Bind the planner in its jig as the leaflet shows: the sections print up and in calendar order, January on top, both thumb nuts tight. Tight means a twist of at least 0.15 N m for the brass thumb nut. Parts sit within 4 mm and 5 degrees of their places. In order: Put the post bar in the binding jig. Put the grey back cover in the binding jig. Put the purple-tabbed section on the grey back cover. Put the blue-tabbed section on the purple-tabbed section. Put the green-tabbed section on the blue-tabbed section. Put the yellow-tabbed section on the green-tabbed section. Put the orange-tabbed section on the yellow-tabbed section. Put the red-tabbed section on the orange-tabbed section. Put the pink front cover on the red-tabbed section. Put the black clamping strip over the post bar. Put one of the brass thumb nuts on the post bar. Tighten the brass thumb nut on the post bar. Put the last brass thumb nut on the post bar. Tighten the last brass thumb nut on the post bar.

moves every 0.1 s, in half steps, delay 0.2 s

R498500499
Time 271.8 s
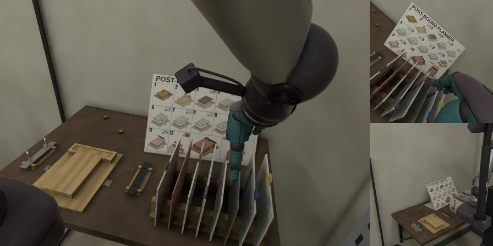C533 R528567335500600500515500599096t515488623i521606624m504606625r487607622l472604602e466457283

hold
Ri501500500r500489501l500498501
Ri502500500m501500500r500458494l502476507
Rm502500500r502436467l506446496
Rr503447447l507438468
Ri501500500r502475452l504460454
Rl502486464
Rr500500493
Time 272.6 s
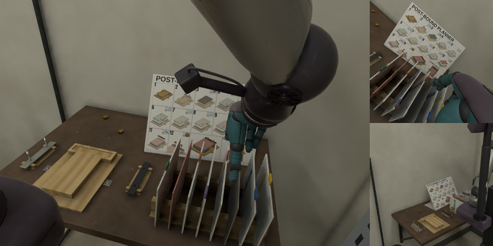C533 R528567335500600500515500599096t515488623i523606624m506606625r490540582l478542588e466457283

Rt500501500i500498501m500499500r500500497l501501493
R474506514500508500500t500504501i500497501m500498500
R436520535500520500500t500508502i500493502m500496501r500500497
R396532554500532500500t500506502i500497501m500498500r501500500
R374540564500538500500t500502501r500500501
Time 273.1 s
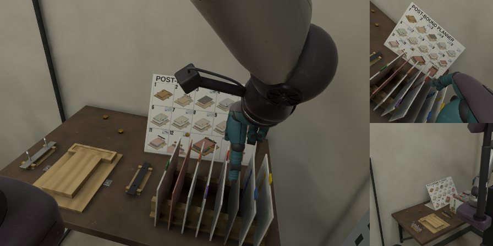C533 R527567336500600500517500599096t515490624i524603625m506605625r490540566l479539560e464456284

R379540559500538500500t500502501r500500501
R394536549500534500500t500509502i500496501m500496501r500500499l500500499
R414530540500528500500t500503501i500501500m500497500r500501500l500499500
R425526534500524500500t500497499m500498500
R433524527497520501500t500497498i500499499m500497499r500500501l500500501e494498508
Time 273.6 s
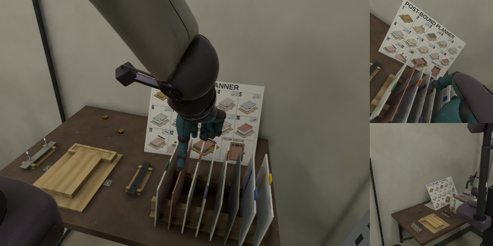C533 R504575348500600501541500591085t515500626i524599626m506601626r490540565l479539559e455453287

R444520523497516501500e479494532
R452516520499514502500e466492550
R460512521500514500500t500507501i500498500m500495500r500500499l501500499e463492551
R462510520501514498500t500499500i500499500m501499500r499500500l501500500e467494549
R463510518501514498500t500499500r499500500e469496545
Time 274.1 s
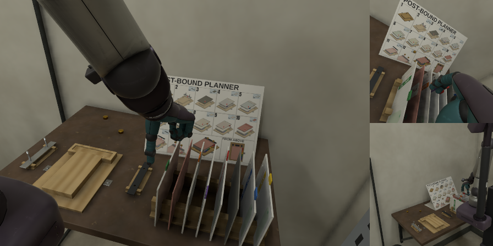C533 R493579353499600500551501586085t515498624i523597626m506597625r490540566l479539560e452453292

R464510517500512500500e469498543
R473508512500510500500i500501500e471498535
R483504508r501500500e477500527
Re480500520
Re483500519
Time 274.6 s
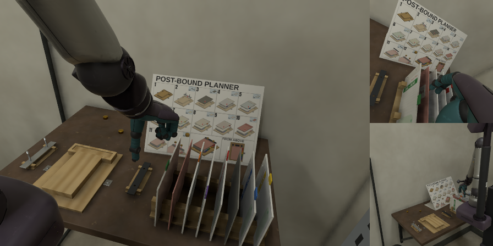C533 R487581356500600500557501582085t515497625i523597626m507597625r489540566l479539560e446452300

hold
Re481500518
hold
Re477502521
hold
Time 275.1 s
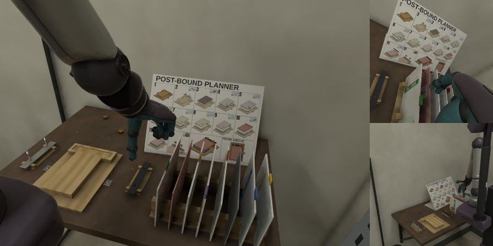C533 R487581356500600500558500581085t515497625i523598626m507597625r490540566l479539560e443452303

Re477502522
Re476502524
Re472504527
Re472504527
Re472506527
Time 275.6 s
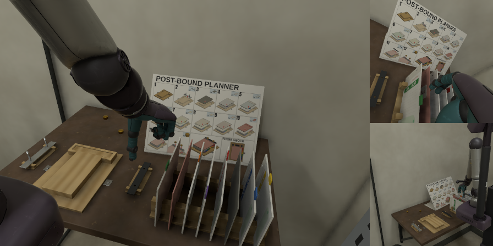C533 R486581357500600500558500582085t515497625i523598626m507597625r490540566l479539560e439452307

Re471506531
Re467508533
Re463512538
Re458514545
Re451518550
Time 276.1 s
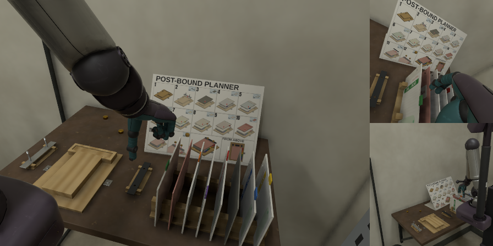C533 R486581357500600500558500582085t515497625i523598626m507597625r490540566l479539560e433454313

R501500498e445524558
R498502499t500502500i500497500m500498500e438532564
R468510516500510500500t500504500i500499500m500497500e418534555
R428524538500522500500t500502500i500499500e384542542
R394534555500534500500t500505500i500498500m500497500
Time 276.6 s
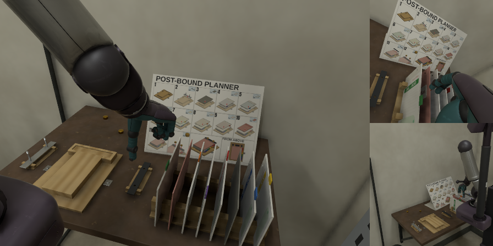C533 R486581357500600500558500581083t515498625i523596626m507596625r490540566l479539560e422458324

R375542562501540498500t500514501i500492501m500493500r500500497l500500498
R368542563501542498500t500503500i500496500m500497500r499500500l499500500
R365544564500542500500t500502499i500497499m500496500l500500501
R365544564500544500500t500497499i500499499l500500501e420534479
R367546565502542501500t500501499i500497499m500496500e459520493
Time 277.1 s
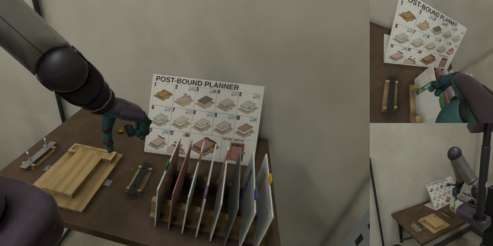C533 R463589369500600500577500564069t515506625i523590626m507590625r490540566l478539559e396468326

R369544566502542501500t500505500i500497500e486514511
R368544568502542501500t500512500i500494501m500494500r500500498l500500498e507512532
R368542568502544501500t500503500i500498500m500499500r501500500l501500500e519516550
R366544567500544500500t500509500i500493500m500495500r500500499l501500499e523524565
R366544567500544500500t500499500i500501500m499500500r500500501l500500501e524536579
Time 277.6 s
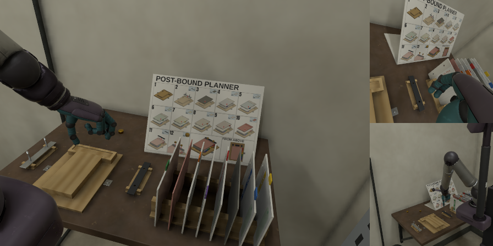C533 R440597382500600500591500542057t515513624i523586626m507584625r490540565l478539559e391471328

R366544567499542502500t500508500i500497500m500496500r500500499l500500499e522548587
R365544564499542502500t500499500i500498500r500500501l500500501e520560592
R368544563499542502500t500505500i500496500m500497500r500501500l501500500e521572595
R368544563499542502500t500499500m500498500r500500501l500500501e520586597
R370544564499542502500t500505500i500498500m500497500e515600597
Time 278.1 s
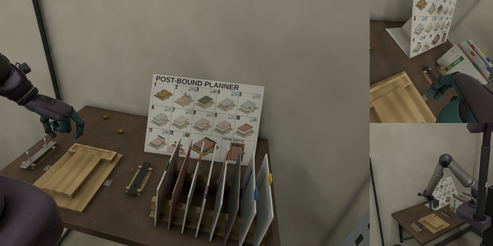C533 R414606395501600500599499514049t515517624i523581625m506581625r490540566l479539559e395481344

R372548565501542503500t501515497i500492499m500492498r500500498l500500498e505616590
R375556562501540503500t500501500i500495500m500495500r500501500l501500500e499632585
R395570553502534501500t500498500i500499500m500500501r500500501e494640572
R421580539502526501500i500499500m500500501r500500501l500500501e497636560
R454568523502518501500
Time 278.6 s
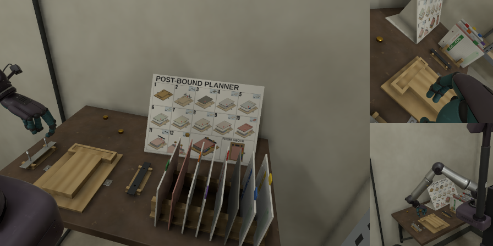C533 R389616408500600500599499487034t516525623i523575625m506574624r490541565l479539559e396503361

hold
R494518504
hold
hold
hold
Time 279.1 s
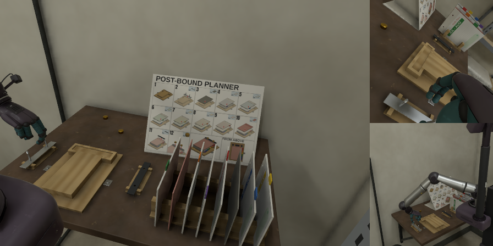C533 R381626413501600500597500476039t515520624i523574625m506574625r490540566l478539559e396516366

hold
hold
R502496496
R502496495
hold
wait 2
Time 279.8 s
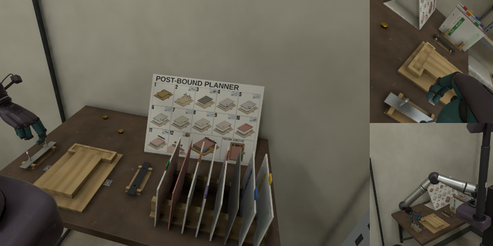C533 R381626413500600500597500477039t515520624i523574625m506574625r490540566l478539559e396515366

R503522497
R503546497
R503568497499500502500
R503572497
R503562497
R503546497500500500500
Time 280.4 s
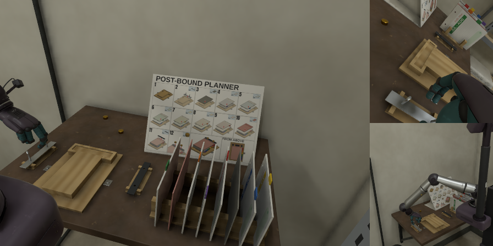C533 R381633412500600500597500477039t515520624i523574625m506574625r490540566l478539559e396522368

R503530497
R503518499
hold
R501502498
hold
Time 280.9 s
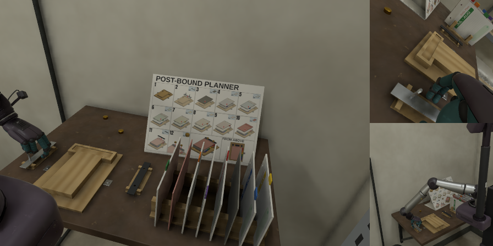C533 R381641412500600500597500476039t515520624i523574625m506574625r490540566l478539559e395528368

Rt500504500i500496500m500495500
hold
Rt500504500i500496500
Rt500504500i500496500m500495500
Ri500496500
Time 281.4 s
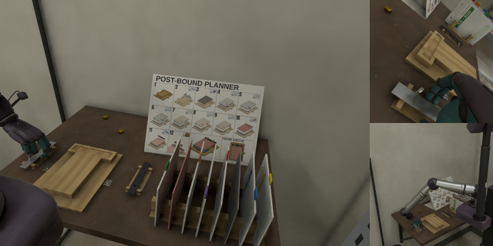C533 R381641412500600500597500477030t515524624i523570625m506569625r490540566l478539559e395528368

Rt500503500i500496500m500495500
Rt500503500i500496500m500495500
Rt500503500i500496500m500495500
Rt499504500i500496500m500499500
Rt499499500i500498500m500501500
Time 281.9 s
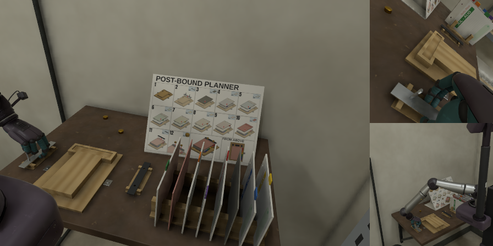C533 R381641412500600500597500477022t516527624i523564625m506564626r490540566l478539559e395528368

Rt500509498i500497499m500495498r500500499l501500499
Rt502518494i499493497m499490496r500500497l501500497
Rt503526491i498489496m499487495
Rr500500497
Ri499488497m500487495r500500497l501500498
Rl501500498
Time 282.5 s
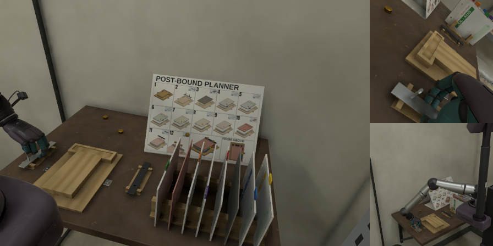C533 R381641412500600500597500477018t516529624i523563625m506562625r490540563l479539557e395528368

Rr500500497l500500498
Rr500500497l500500498
hold
R503496499500498500500i498489496r500501497l500501498
R503480499500492500500
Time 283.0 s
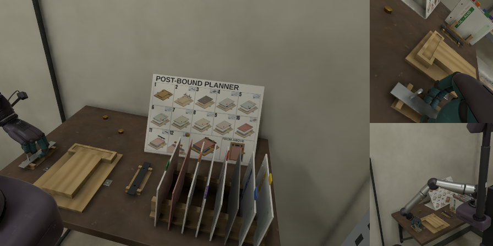C533 R381641412500600500597500476018t516529624i524563625m507562625r490540559l479539553e395528368

R503458499498482499500
R501442498498470499500r499501499l500501499
R503434499496458498500t502522492i498491497m499489495
R507436499496452498500r499501499l500501499e498428481
R516444499495448496500t503523492r500502499l500501499
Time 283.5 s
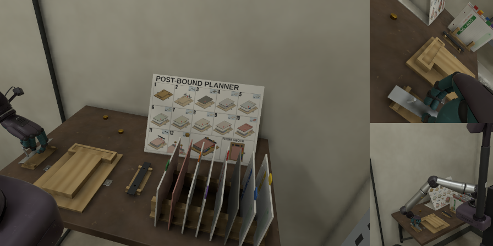C533 R381634413500600499599500489011t515533623i523559624m507559624r490541557l478541552e396520367

R529456500495448496500t504524491m499489496
R539468500495446496500
R554480502495446498500
R565488503496446498500
R571494504496448498500
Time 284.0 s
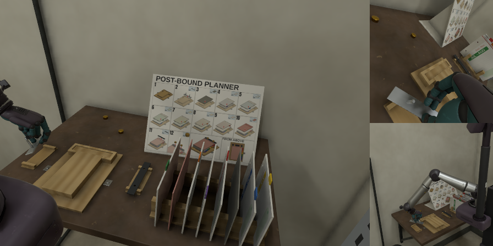C533 R386626413503600496597498525010t515533624i523558624m507559624r490543556l478542551e398507364

R571498504497448497500
R571500504495448496500e523464493
R572502502495446496500
R571500504495446498500
R573502503496446498500
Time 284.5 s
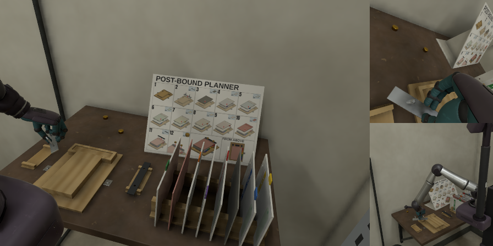C533 R400626414507600495582497557010t515533624i523558624m507559624r490543556l478542551e403499363

R573500504496448498500
R572502502496448498500
R573500503496448498500
R578502502495446496500
R576506502495446496500
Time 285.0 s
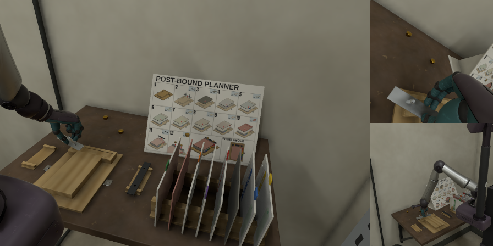C533 R414626415510599495557498582010t515533624i523558624m507559624r490543556l478542551e408494362

R571512499495448498500
R555526499496458498500
R540536499498468499500
R522532499498480499500t504525490i500493498
hold
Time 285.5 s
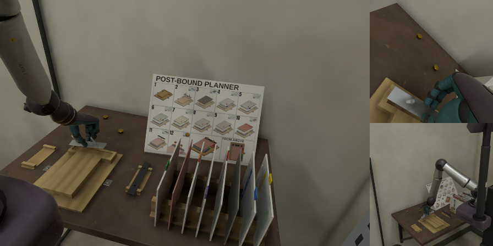C533 R426630416514599496528500596010t515533624i523558624m507559625r490543556l478542551e417494364

hold
R502500496
hold
hold
R506504501503504503500
R509508504505506504500
